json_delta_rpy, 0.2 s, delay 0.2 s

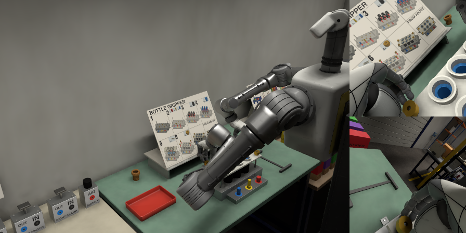R 488 -135 148, 0 0 -100, -90 -44 0, 32, tips 15 26 134, 25 74 136, 7 74 135, -11 44 71. L 489 123 149, 0 0 -100, -96 28 0, 32, tips 15 -27 134, 26 -75 135, 7 -74 135, -11 -44 71. Base. Camera -432 1122 1016, 69 -59 -42, -66 -75 -1

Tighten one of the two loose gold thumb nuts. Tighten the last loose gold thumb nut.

{"right": {"position": {"x": -0.7, "y": 0.6, "z": 0.6}, "rotation": {"roll": 0.0, "pitch": 0.0, "yaw": -1.3}, "grip": 0.09, "thumb": {"thumb_x": -0.5, "thumb_y": -6.4, "thumb_z": 0.3}, "index": {"index_x": 0.1, "index_y": 2.8, "index_z": 0.9}, "middle": {"middle_x": 0.0, "middle_y": 1.7, "middle_z": 0.4}}, "left": {"position": {"x": -0.1, "y": -0.4, "z": -0.4}, "rotation": {"roll": 0.0, "pitch": 0.0, "yaw": -0.8}, "grip": 0.08, "thumb": {"thumb_x": -0.5, "thumb_y": 4.0, "thumb_z": 0.2}, "index": {"index_x": 0.1, "index_y": -5.3, "index_z": 0.1}, "middle": {"middle_x": -1.0, "middle_y": -4.5, "middle_z": 0.3}}}
